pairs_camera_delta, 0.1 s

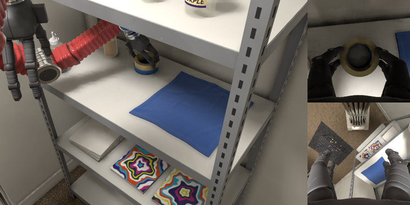R -246 -66 600, 0 75 66, -14 -65 74, 126, tips 18 -74 147, 18 74 147, -18 74 147, -18 -74 147. L -32 -186 1225, 30 47 83, 71 47 -53, 76, tips 19 47 147, 18 -45 147, -18 -54 147, -18 59 146. Camera 1669, 0 -75 -66

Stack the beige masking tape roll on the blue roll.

R: position x=+0 y=+0 z=+0 | L: position x=+0 y=+2 z=+1 rotation rx=-0.2 ry=+0.0 rz=+0.1 grip=+7 thumb thumb_x=+0 thumb_y=+5 thumb_z=+0 index index_x=+0 index_y=-4 index_z=+0 middle middle_x=+0 middle_y=-3 middle_z=+0 ring ring_x=+0 ring_y=+3 ring_z=+0
